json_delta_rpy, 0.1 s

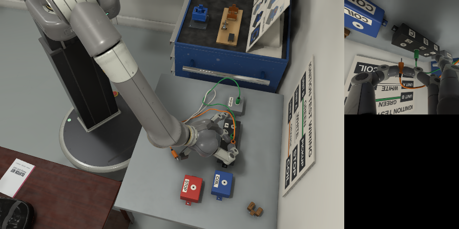R 767 174 105, 31 72 -61, -93 35 -6, 6, tips 0 -17 159, 30 94 176, 0 12 161, -30 94 177. Base. Camera 1028 -248 976, -45 32 -83, 61 79 -2

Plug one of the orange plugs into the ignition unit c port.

{"arm": {"position": {"x": 0.4, "y": 0.2, "z": -1.9}, "rotation": {"roll": 0.2, "pitch": 0.1, "yaw": -0.1}, "grip": 0.00}}
